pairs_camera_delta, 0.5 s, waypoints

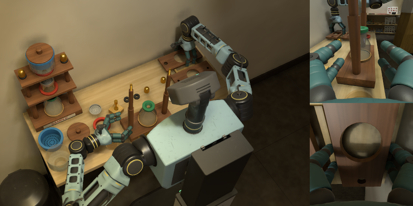R 150 -238 2154, -5 55 83, -50 -74 46, 90, tips 18 -52 132, 19 54 131, -19 53 131, -19 -53 131. L -130 87 1796, 80 -47 38, 60 69 -41, 66, tips 18 40 131, 19 -42 131, -19 -41 131, -19 41 131. Camera 1671, 6 -55 -83

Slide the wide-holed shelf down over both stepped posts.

R: position x=+0 y=-1 z=-2 grip=-22 thumb thumb_x=+0 thumb_y=+26 thumb_z=-2 index index_x=+0 index_y=-39 index_z=-3 middle middle_x=+0 middle_y=-39 middle_z=-3 ring ring_x=+0 ring_y=+39 ring_z=-4 | L: position x=+0 y=+0 z=+0 rotation rx=-0.1 ry=-0.1 rz=+0.0 thumb thumb_x=+0 thumb_y=+0 thumb_z=+0 index index_x=+0 index_y=+0 index_z=+0 middle middle_x=+0 middle_y=+0 middle_z=+0 ring ring_x=+0 ring_y=+0 ring_z=+0
